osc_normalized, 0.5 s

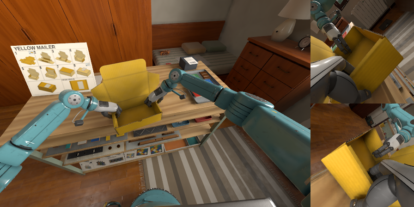R 585 -27 852, 29 10 -95, -32 95 0, 29, tips 15 25 124, 21 70 125, 4 69 125. L 513 191 844, 14 1 -99, -30 95 -3, 3, tips 15 -38 123, 20 -56 124, 5 -56 123. Base. Head -4 48. Camera 158 -5 1332, 67 -5 -74, -7 -100 0

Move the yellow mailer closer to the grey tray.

[0.014, 0.003, 0.002, 0.000, 0.000, 0.000, 0.72, 0.001, 0.035, 0.000, 0.000, -0.046, 0.000, 0.000, -0.048, 0.000, 0.000, 0.000, 0.000, 0.000, 0.000, 0.000, 0.99, 0.000, 0.000, 0.000, 0.000, 0.000, 0.000, 0.000, 0.000, 0.000, 0.000, 0.000, 0.000, 0.000, 0.000]
